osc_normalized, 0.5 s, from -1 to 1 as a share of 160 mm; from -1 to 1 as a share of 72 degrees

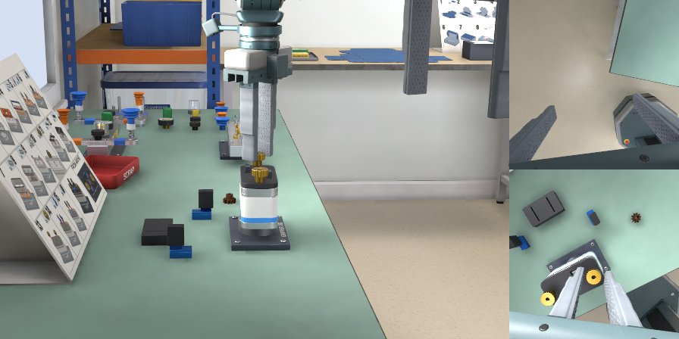R 606 -119 130, 0 0 -100, -84 -54 0, 34. L 622 403 307, 0 0 -100, 0 -100 0, 128. Base. Camera 1125 1062 439, -39 -89 -26, -92 40 1

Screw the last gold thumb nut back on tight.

[0.008, -0.003, 0.001, 0.001, 0.002, 0.821, 0.46, 0.000, 0.000, 0.000, 0.000, 0.000, 0.000, -1.00, 0.000, 0.000, 0.000]
